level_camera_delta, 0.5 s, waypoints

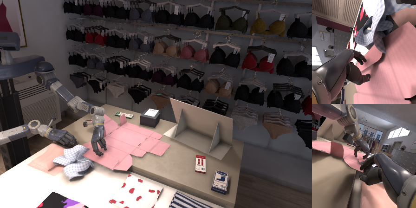R -445 795 1106, 67 74 6, 68 -59 -43, 10, tips 15 35 124, 24 60 125, 6 60 125, -10 40 66, -22 39 59. L -253 797 1048, 48 86 -19, 24 7 97, 42, tips 15 -20 124, 23 -78 126, 6 -75 125, -9 -40 65, -21 -39 59. Base. Camera 820, 3 41 91, 100 -7 0

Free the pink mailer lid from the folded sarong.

R516533505500500500492t500507498i499496499m500496499r500500499l501500498 L501511503491500502503t499504501i501503500m500499500r500500501l500500501 B500500500
